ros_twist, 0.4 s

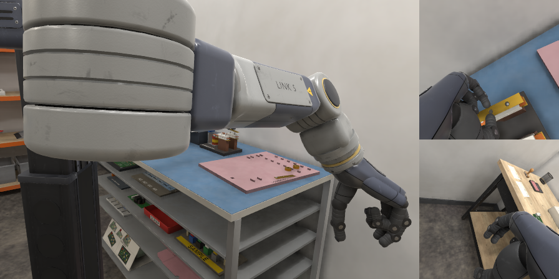R 492 -239 175, 1 0 -100, 100 0 1, 49, tips 15 14 125, 24 79 126, 6 78 125, -10 40 66, -21 40 60. L 328 790 107, -7 -18 -98, -68 -71 18, 4, tips 17 -33 107, 18 -58 107, 7 -45 63, -11 -43 56, -22 -42 51. Base. Camera 251 -658 428, -2 97 -25, 100 3 4

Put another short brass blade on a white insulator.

right_twist: {linear: {x: 0.000, y: 0.000, z: 0.000}, angular: {x: 0.00, y: 0.00, z: 0.00}}
right_gripper: {position: 0.049}
right_thumb: {thumb_x: 0.000, thumb_y: 0.000, thumb_z: 0.000}
right_index: {index_x: 0.000, index_y: 0.000, index_z: 0.000}
right_middle: {middle_x: 0.000, middle_y: 0.000, middle_z: 0.000}
right_ring: {ring_x: 0.000, ring_y: 0.000, ring_z: 0.000}
right_little: {little_x: 0.000, little_y: 0.000, little_z: 0.000}
left_twist: {linear: {x: -0.003, y: 0.001, z: -0.007}, angular: {x: 0.01, y: 0.08, z: 0.00}}
left_gripper: {position: 0.000}
left_thumb: {thumb_x: 0.000, thumb_y: 0.000, thumb_z: 0.000}
left_index: {index_x: -0.002, index_y: -0.004, index_z: 0.006}
left_middle: {middle_x: 0.000, middle_y: 0.000, middle_z: 0.000}
left_ring: {ring_x: 0.000, ring_y: 0.000, ring_z: 0.000}
left_little: {little_x: 0.000, little_y: 0.000, little_z: 0.000}
cmd_vel: {linear: {x: 0.000, y: 0.000}, angular: {z: 0.000}}
